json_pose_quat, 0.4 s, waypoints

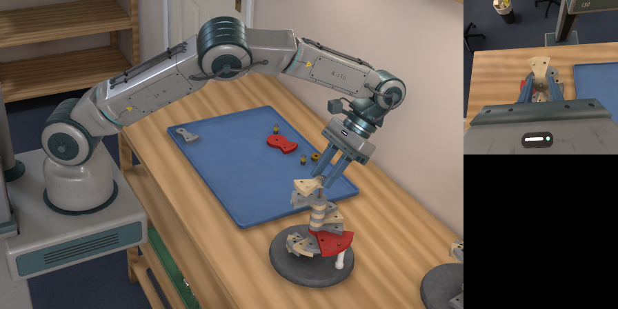R 514 -276 232, -58 -1 -82, -1 100 0, 30. Base. Camera -186 -1152 1024, 40 73 -56, 89 -46 3
{"arm": {"position": [0.514, -0.276, 0.232], "rotation": [0.302, 0.006, -0.953, 0.002], "gripper": 0.030}, "base": [0.000, 0.000, 0.000]}

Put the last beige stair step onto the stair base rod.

{"arm": {"position": [0.514, -0.276, 0.225], "gripper": 0.021}}
